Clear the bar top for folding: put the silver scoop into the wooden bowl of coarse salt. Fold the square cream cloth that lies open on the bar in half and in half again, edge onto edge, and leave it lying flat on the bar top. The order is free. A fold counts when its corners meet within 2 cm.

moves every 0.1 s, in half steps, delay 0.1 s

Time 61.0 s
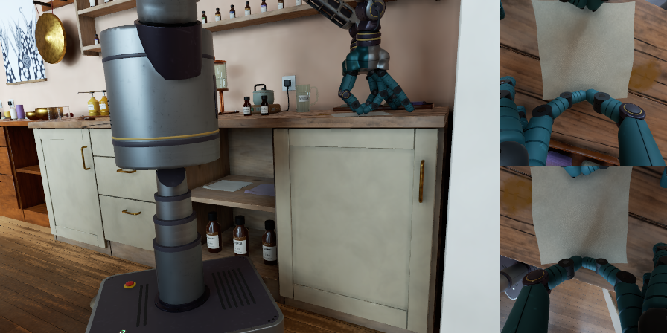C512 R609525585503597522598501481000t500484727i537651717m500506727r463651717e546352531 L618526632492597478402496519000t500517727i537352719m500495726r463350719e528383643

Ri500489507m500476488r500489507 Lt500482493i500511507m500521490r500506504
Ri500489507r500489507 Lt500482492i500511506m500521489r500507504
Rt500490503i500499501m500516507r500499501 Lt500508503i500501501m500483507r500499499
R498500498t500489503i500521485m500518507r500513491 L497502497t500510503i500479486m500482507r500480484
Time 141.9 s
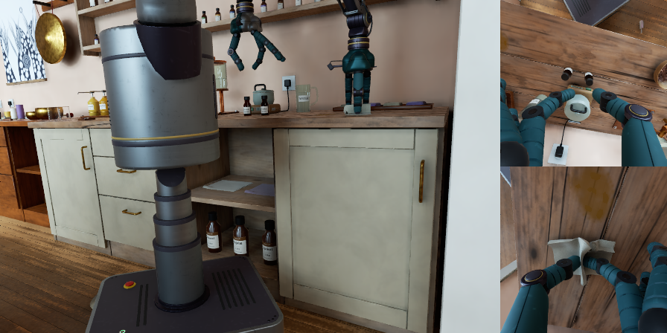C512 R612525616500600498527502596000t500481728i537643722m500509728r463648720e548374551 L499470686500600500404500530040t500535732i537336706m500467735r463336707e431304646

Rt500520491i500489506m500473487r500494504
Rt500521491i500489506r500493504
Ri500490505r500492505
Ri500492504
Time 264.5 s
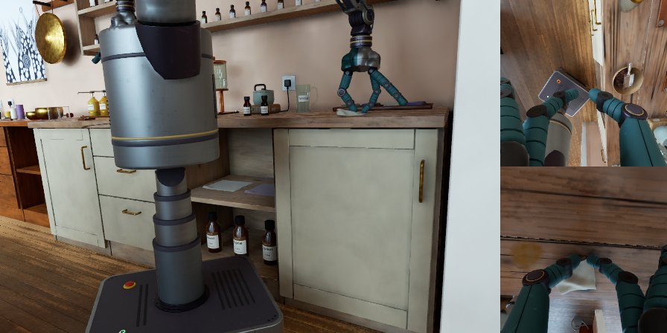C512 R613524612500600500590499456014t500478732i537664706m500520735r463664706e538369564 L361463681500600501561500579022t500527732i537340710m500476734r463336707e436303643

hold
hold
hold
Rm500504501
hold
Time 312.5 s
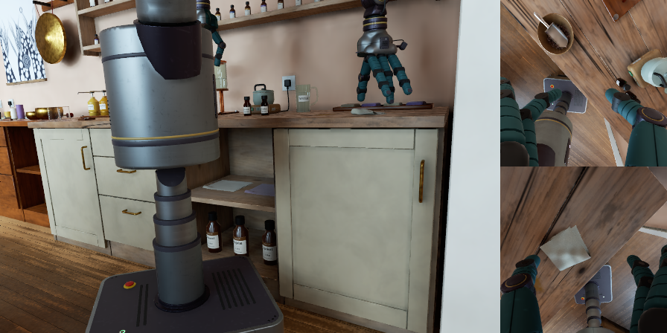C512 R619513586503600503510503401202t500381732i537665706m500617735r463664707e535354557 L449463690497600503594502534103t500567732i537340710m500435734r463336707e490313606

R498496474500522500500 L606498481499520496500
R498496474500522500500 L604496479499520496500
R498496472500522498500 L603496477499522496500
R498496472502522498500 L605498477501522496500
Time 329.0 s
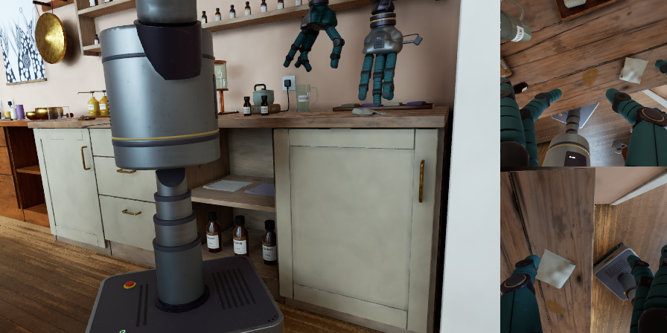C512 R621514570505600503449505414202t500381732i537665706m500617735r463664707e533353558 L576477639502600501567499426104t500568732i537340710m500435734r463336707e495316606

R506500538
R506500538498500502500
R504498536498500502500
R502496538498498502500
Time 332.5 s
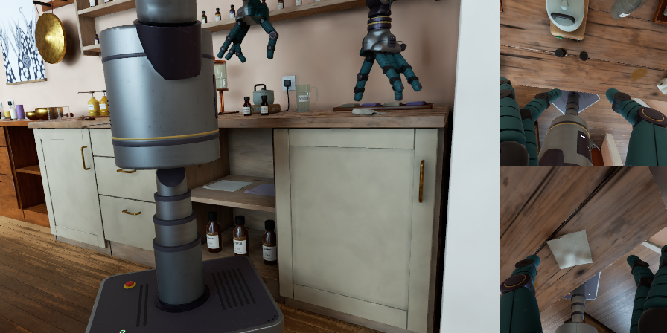C512 R623512591499600499536499407202t500381732i537665706m500617735r463664707e538361558 L505462669503600499594497465104t500568732i537340710m500435734r463336707e432297629

R500496498502486500500 L454488514503490505500e493496489
R499496496502488500500 L454488514503492505500e513492466
R497496497502486500500 L452486515503492503500e519490457
R496494501500480500500 L435486521501490504500e513490458
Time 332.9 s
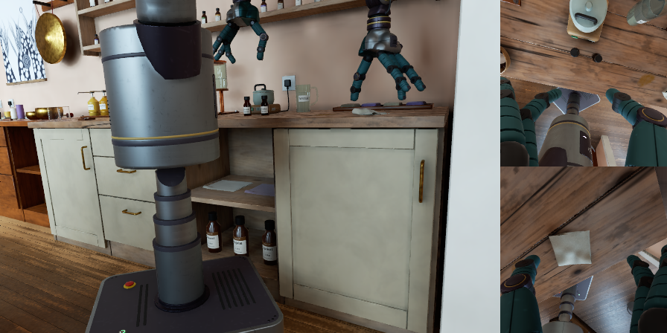C512 R623512591499600499547499412202t500381732i537665706m500617735r463664707e538360557 L495462673502600500596498472104t500568732i537340710m500435734r463336707e430295624

R497492503500470500500 L418488528501486504500e506492464
R497494503500466500500 L424494527500486502500e503496477
R497494503500466500500 L444494516500490502500e502498491
R498494500500466498500 L469494507
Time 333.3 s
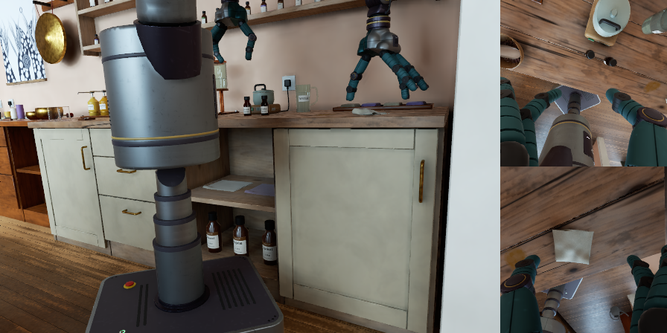C512 R622511592500600499566499425202t500381732i537665706m500617735r463664707e539359555 L481461679502600500598498481104t500568732i537340710m500435734r463336707e430294616

R498496500498466498500
R498496500498466498500
R498496502498466498500
R497494503496466499500
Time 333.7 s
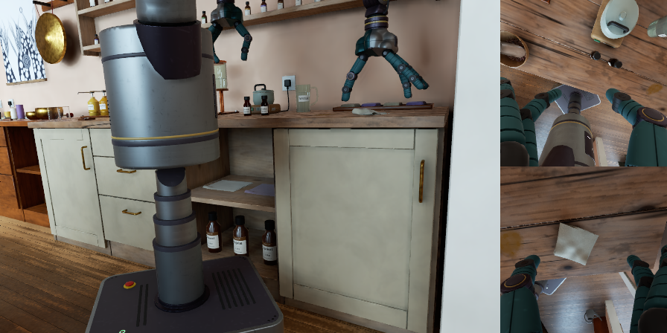C512 R622511593501600497582497443202t500381732i537665706m500617735r463664707e539359555 L479461679501600500598499482104t500568732i537340710m500435734r463336707e431294616

R495494505494466499500
R497496505493466497500
R497498505491466498500 L497496497
R497498505489468498500
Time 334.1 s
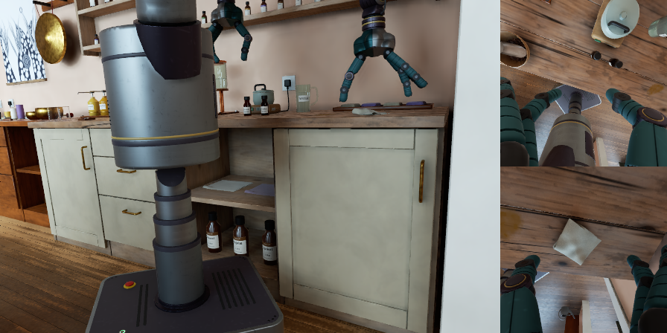C512 R622511594504600493596494471202t500381732i537665706m500617735r463664707e538359556 L479461679500600500598500482104t500568732i537340710m500435734r463336707e431293616

R497498507489468496500
R497500507487468495500
R498500509483470496500
R500502508480472494500
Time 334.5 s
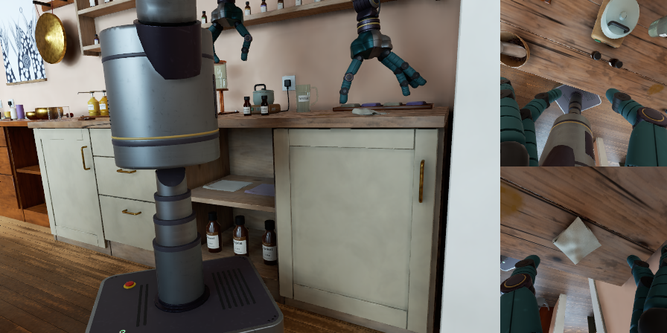C512 R622511596509598485599490497202t500381732i537665706m500617735r463664707e536361562 L479461679500600500598500482104t500568732i537340710m500435734r463336707e431293616

R500502510478472495500
R498506509474474493500
R498506511472478492500
R498508511471480490500
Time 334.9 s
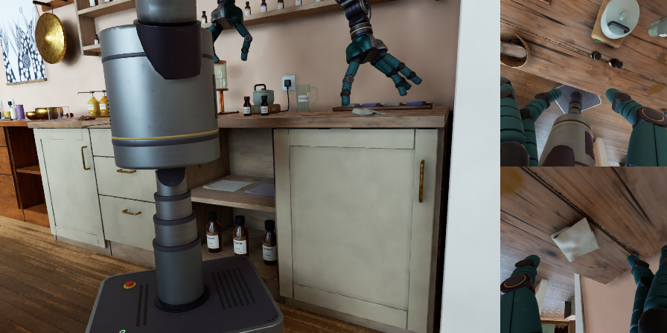C512 R623512598517594472597488519202t500381732i537665706m500617735r463664707e530368573 L479461679500600500598500482104t500568732i537340710m500435734r463336707e431293616

R500508510471480490500
R500508510469480490500
R500508510467480491500
R500510510468482493500
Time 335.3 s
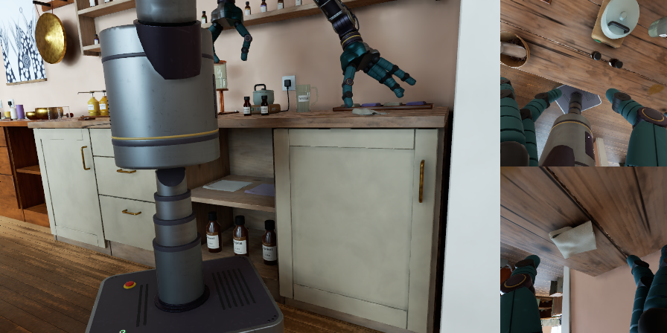C512 R623514600528585455593489536202t500381732i537665706m500617735r463664707e523380585 L479461679500600501598500482104t500568732i537340710m500435734r463336707e431293615

R500510510468482493500
R500510510468482495500
R500508510470484494500
R501506504476488495500
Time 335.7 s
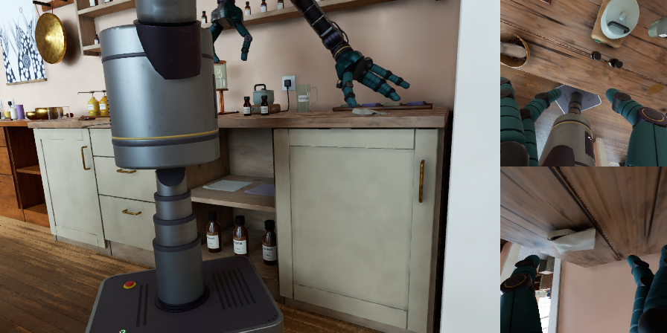C512 R624516602536574443587495548202t500381732i537665706m500617735r463664707e519392592 L479461679501600501598500482104t500568732i537340710m500435734r463336707e431293615

R498504500483492498500
R498500498491496498500
hold
hold
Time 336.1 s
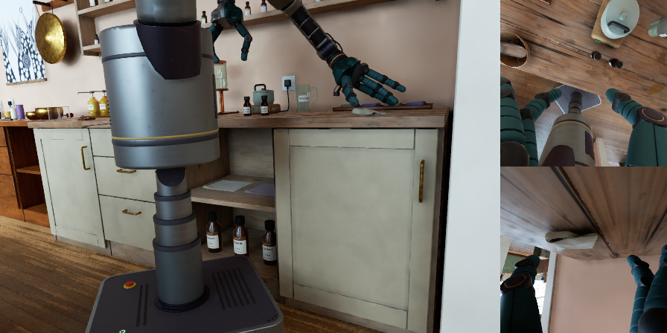C512 R624517603541565436584501554202t500381732i537665706m500617735r463664707e516403596 L479461679500600500598500482104t500568732i537340710m500435734r463336707e431293615

R500496498500500500500
hold
hold
hold
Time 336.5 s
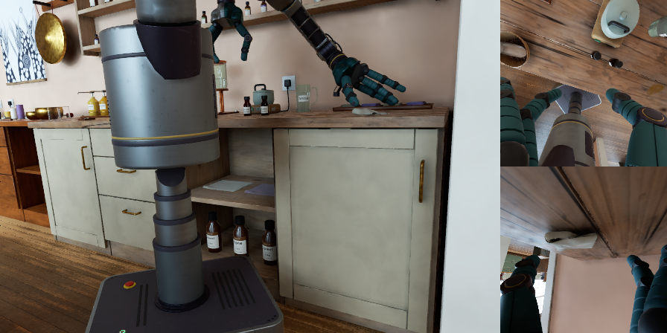C512 R624517604541565435584501554202t500381732i537665706m500617735r463664707e517404595 L479461679500600500598500482104t500568732i537340710m500435734r463336707e431293616

hold
R497496497
hold
L497496495
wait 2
R497494497504502499500t500502500m500498500
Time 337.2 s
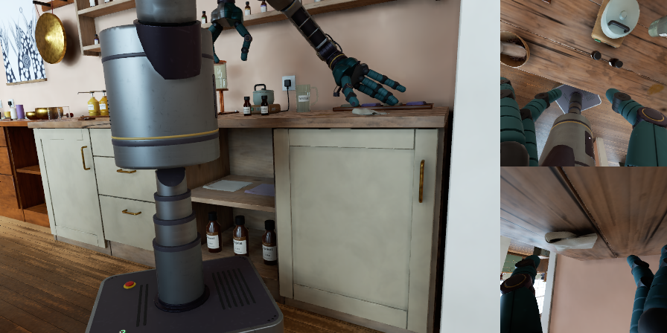C512 R624517603541565435584501554202t500381732i537665706m500617735r463664707e517404596 L479461679500600500598500482104t500568732i537340710m500435734r463336707e431293615

R497494497506502501500t500508500m500492500
R498492498510504500500t500512500m500488500
R498492498512506499500t500511500m500489500
R498490498515506501500t500509500m500489500
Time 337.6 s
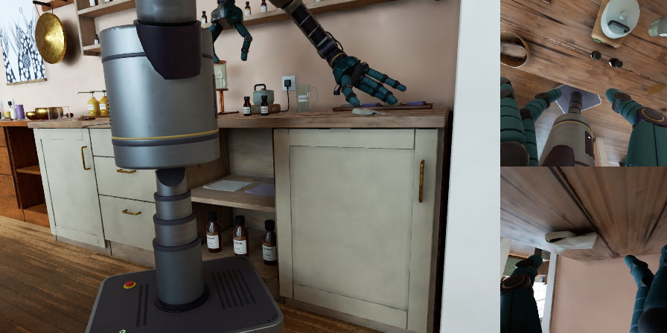C512 R624517603540567437585498552191t500389732i537665706m500608735r463664707e517400595 L479461679500600500598500482104t500568732i537340710m500435734r463336707e431293615

R498490498515506503500t500506500m500490500
R497490497517508502500t500506500m500490500
R498490498517508502500t500506499m500490499
R498490498517508502500t500507499m500490499
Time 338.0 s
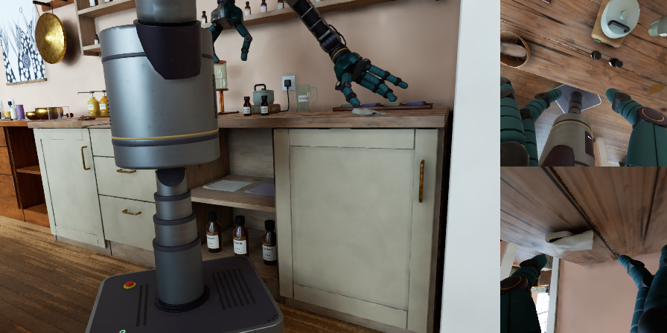C512 R624516604536574443588493548168t500398732i537665706m500595735r463664707e519393593 L479461679500600500598500482104t500568732i537340710m500435734r463336707e431293615

R497490497517510502500t500508500m500489500
R497490497517510502500t500508500m500488500
R498490498517510502500t500509500m500487500
R498490500517510502500t500509500m500488500 L497494497
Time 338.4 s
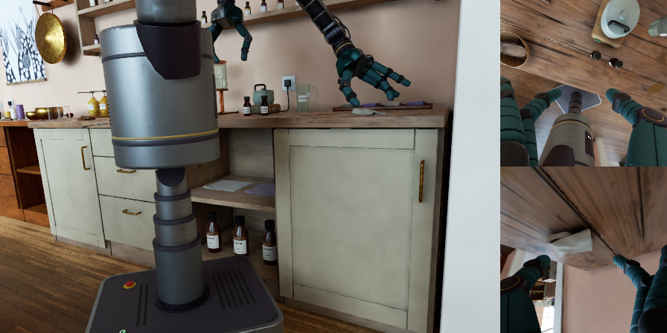C512 R624515604531581451591489540142t500408732i537665706m500579734r463664707e522383588 L479461679500600500598500482104t500568732i537340710m500435734r463336707e431293616

R498490498515510505500t500509500m500488500
R497490497515508505500t500509500m500488500
R497490497517510502500t500510500m500488500
R496490499517510502500t500510500m500488500
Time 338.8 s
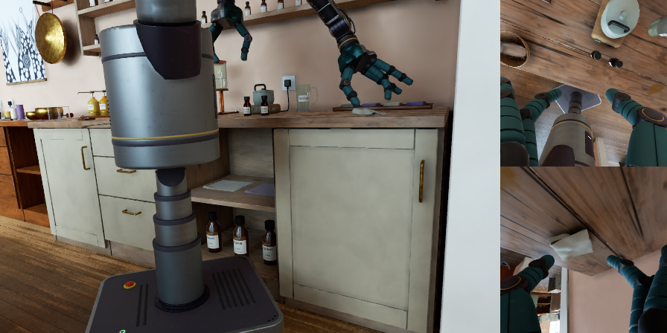C512 R623514605527587458593487533120t500417732i537665706m500565734r463664707e524379584 L479461679500600500598500482104t500568732i537340710m500435734r463336707e431293615

R498488498515510505500t500511500m500488500
R497490497515510505500t500510500m500488500
R500490498515510505500t500510500m500488500
R498492498515512505500t500512500m500488500
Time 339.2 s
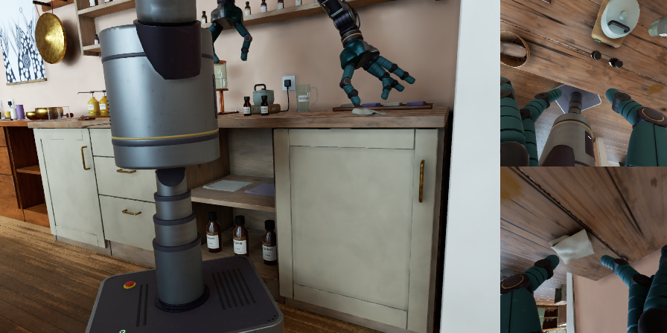C512 R623513605522592467596486523091t500430732i537665706m500549735r463664707e528372577 L479461679500600500598500482104t500568732i537340710m500435734r463336707e431293615

R499490496513512505500t500512500m500488500
R497492497513512505500t500512500m500488500
R498492500515512505500t500512500m500488500
R500492498515512503500t500512500m500488500
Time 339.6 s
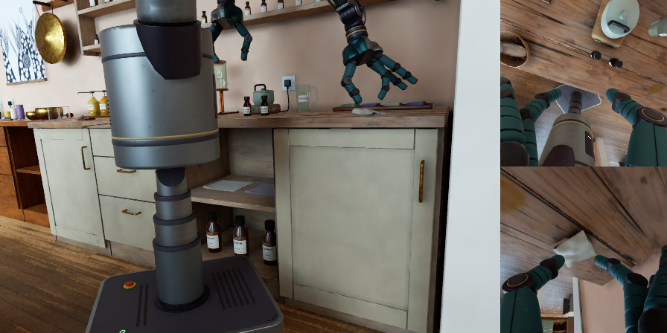C512 R622512605516596475598487513062t500444732i537665706m500534735r463664707e532368572 L479461679500600500598500482104t500568732i537340710m500435734r463336707e431293615

R500492498513514503500t500512500m500490500
R498492498511514504500t500512500m500495500
R498492500511514506500t500513500m500497500
R498494498511514506500t500513500
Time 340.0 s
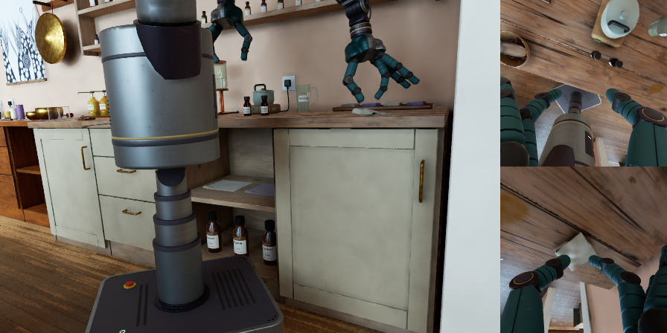C512 R622511606511598482599489502037t500458732i537665706m500523735r463664707e535366567 L479460679501600500598500482104t500568732i537340710m500435734r463336707e431293615

R498494498511514504500t500513500
R498494498511514504500t500508500
R498492500511514504500t500506498i500496503m500489496r500497503
R500494500509516502500t500502500i500499500m500499500r500500499
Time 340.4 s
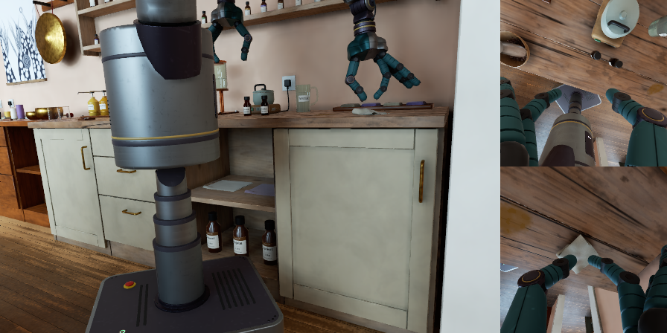C512 R622511607507599488599492492024t500470732i537665706m500522735r463664707e537365564 L479461679501600500598500482104t500568732i537340710m500435734r463336707e431293615

R498496500509516502500t500504499i500500501m500496499r500499500
R498496500509516502500t500511496i500495504m500487495r500497503
R498496500509516502500t500503500i500501499m500504501r500505495
R500496500507516503500r500504496
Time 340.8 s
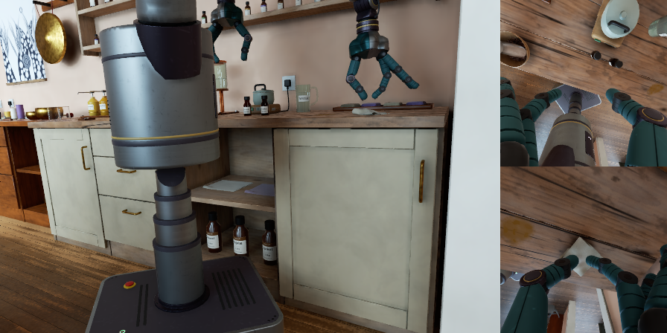C512 R622511607504600494597495478005t500478730i537660710m500511731r463657713e539364560 L479461679500600500598500482104t500568732i537340710m500435734r463336707e431293615

R500496500507516503500i500504497r500506494
R498496500505518503500r500504496
R498496500505518503500t500499501r500508493
R498498500504516501500
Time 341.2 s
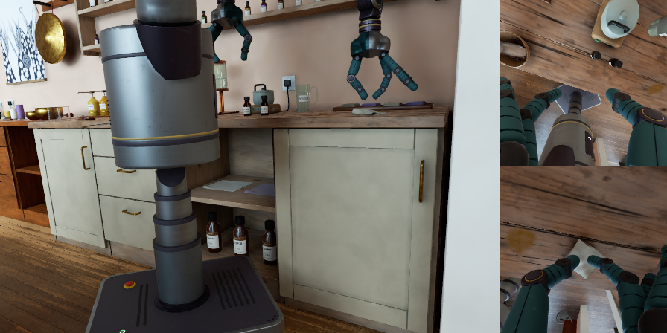C512 R622511608501600498594498465017t500476731i537664706m500522734r463656714e540365559 L479460679500600500598500482104t500568732i537340710m500435734r463336707e431293615

R500498500504516501500r500504496
R498498502502518502500r500506495
R498498500502518502500
R498498502502516500500r500506494
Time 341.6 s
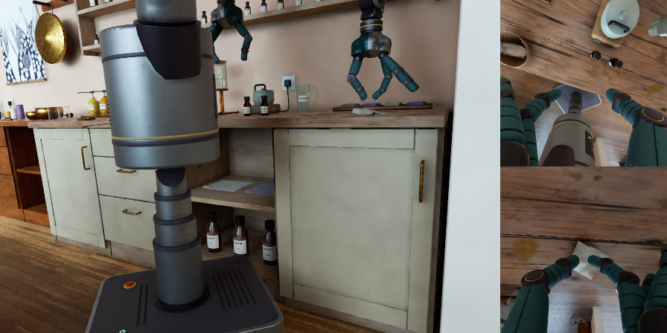C512 R622511609500600500589500454018t500475732i537664707m500522734r463658712e540366559 L479460679500600500598500482104t500568732i537340710m500435734r463336707e431293615

R498498502502516500500r500505495
R498498502500518500500r500505495
R500500500500518500500r500504496
R498500502500518500500r500504496
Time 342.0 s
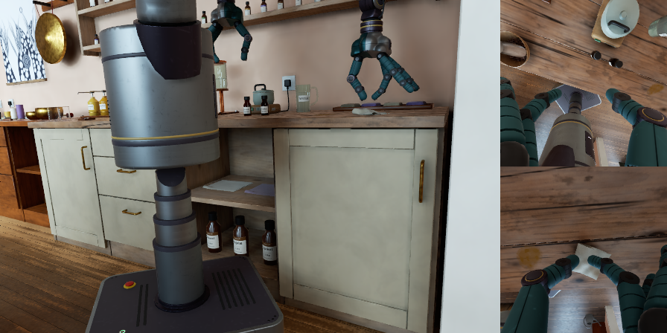C512 R622511610500600501581501441018t500475732i537664707m500522734r463660710e540367561 L479460679500600500598500482104t500568732i537340710m500435734r463336707e431293615

R498498500500516500500
R498498502500516500500r500504496
R498498502502518500500r500504496
R498498502502518500500r500504496
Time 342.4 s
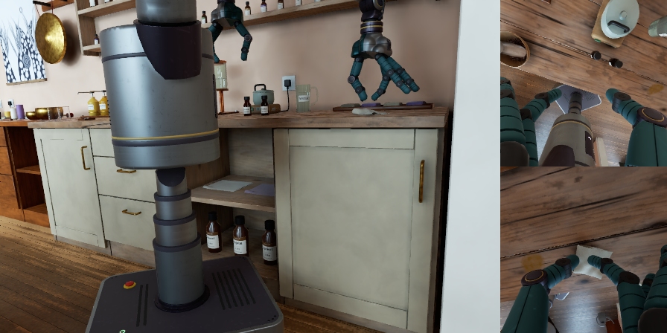C512 R622512611499600500573501432018t500475732i537664707m500522734r463658712e539368562 L479460679500600500598500482104t500568732i537340710m500435734r463336707e431293615

R498498500500516500500r500504496
R498500502500516500500r500504496
R498500502500518500500r500504496
R500500502500516500500r500504496
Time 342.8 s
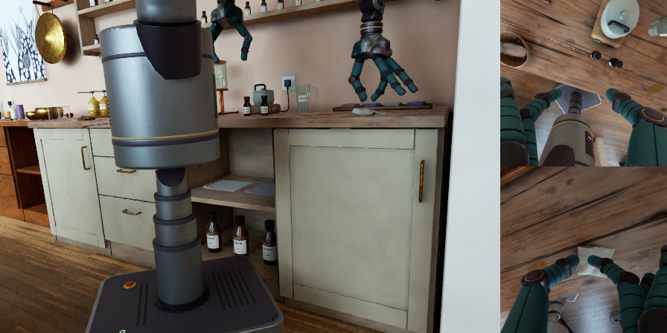C512 R622512612499600501563501422018t500475732i537664707m500522734r463655715e539369563 L479460679500600500598500482104t500568732i537340710m500435734r463336707e431293615

R500502500500514498500r500506495
R498502500502514498500
R498500500502512500500
R498500498500508500500r500506494
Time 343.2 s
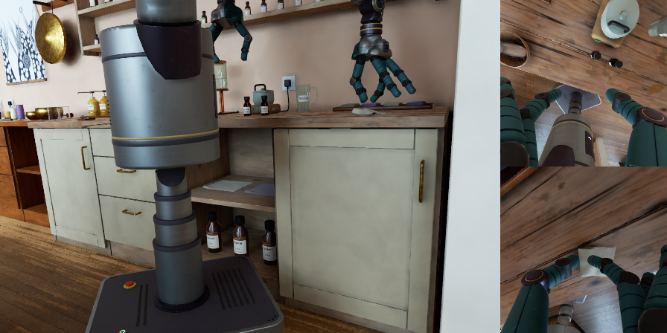C512 R622514613500600501552501415018t500475732i537664707m500522734r463655715e538370565 L479461679500600500598500482104t500568732i537340710m500435734r463336707e431293615

R500504498500506500500r500506494
R498506498500504500500
R498506498r500504496
R498506498
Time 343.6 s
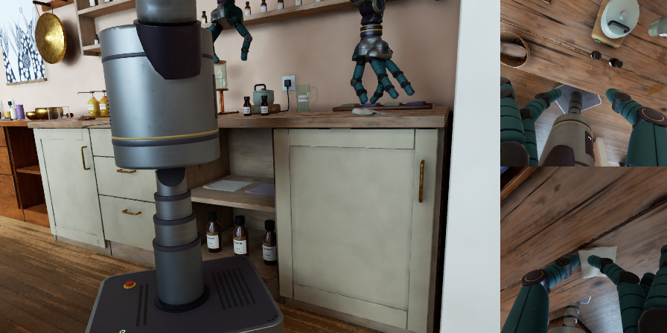C512 R623515613499600501548501413018t500475732i537664707m500522734r463655715e538371565 L479461679500600500598500482104t500568732i537340710m500435734r463336707e431293615

R499506496r500506495
R499504496
hold
Rr500506494
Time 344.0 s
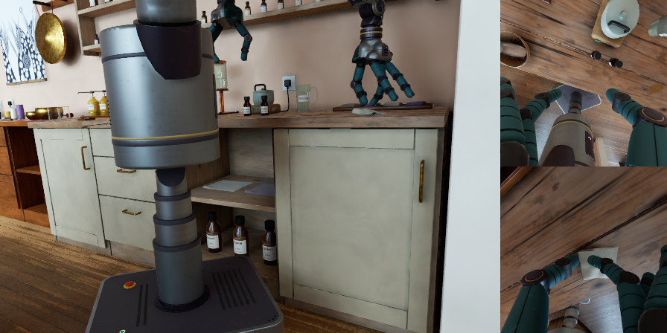C512 R623517613499600501549501413018t500475732i537664707m500522734r463655715e539373565 L479461679500600500598500482104t500568732i537340710m500435734r463336707e431293615

Rr500506494
hold
Rr500509492
hold
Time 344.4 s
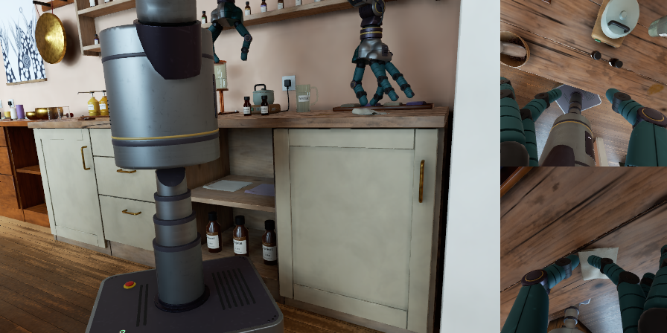C512 R623517613499600501549501413018t500475732i537664707m500522734r463655715e539372565 L479460679500600500598500482104t500568732i537340710m500435734r463336707e431293615

hold
R496498501502502502500r500504496
R495500503504502501500r500506494
R496506501r500504496
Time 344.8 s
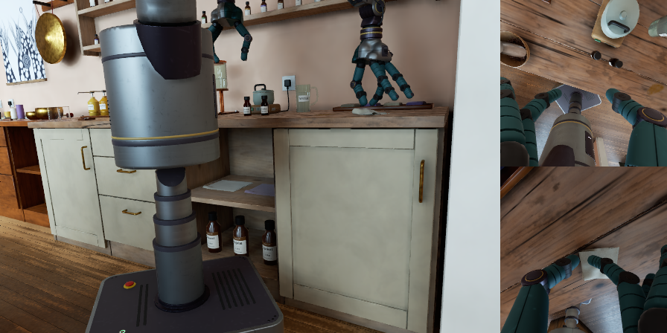C512 R622517614499600502548503412018t500475732i537664707m500522734r463657713e539373565 L479461679500600500598500482104t500568732i537340710m500435734r463336707e431293615

R498510498r500504496
R498514498
R498514498r500504496
R498512498r500504496
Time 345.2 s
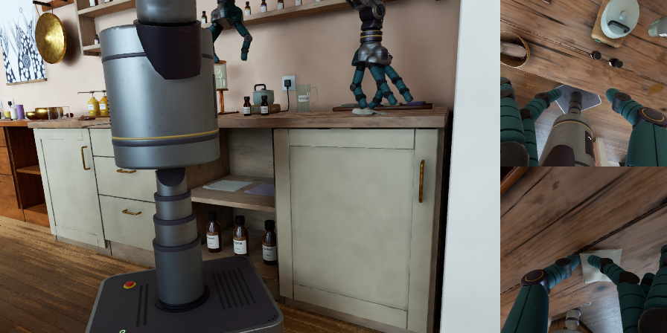C512 R622521614498600503548503412018t500475732i537664707m500522734r463655715e540375565 L479461679500600500598500482104t500568732i537340710m500435734r463336707e431293615

R500510498r500504496
R500508498
R497508497r500507494
R497504497
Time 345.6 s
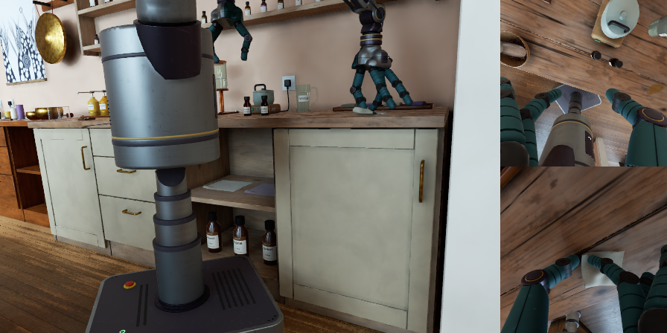C512 R622523614499600503548503412018t500475732i537664707m500522734r463652717e540377566 L479460679501600500598500482104t500568732i537340710m500435734r463336707e431293615

R497502497
Rr500506495
Rm500501501r500505496
R498500498r500506494
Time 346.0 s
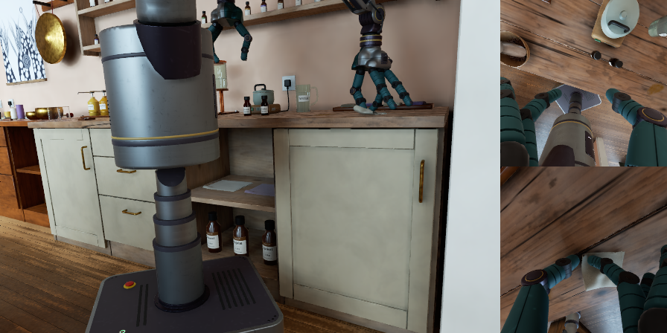C512 R622524614499600503548503412018t500475732i537664707m500521734r463656714e540377566 L479460679500600500598500482104t500568732i537340710m500435734r463336707e431293615

Rr500506494
Rr500506494
Rr500511490
hold
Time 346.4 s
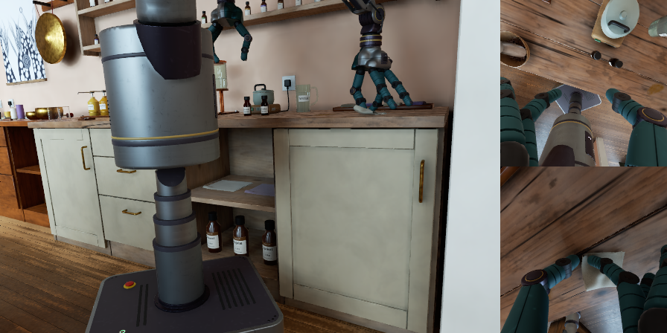C512 R622524614499600503548503412017t500475732i537664707m500521734r463656714e540377566 L479460679500600500598500482104t500568732i537340710m500435734r463336707e431293615

Rm500502502r500507494
R497502497r500506495
Rr500503497
hold
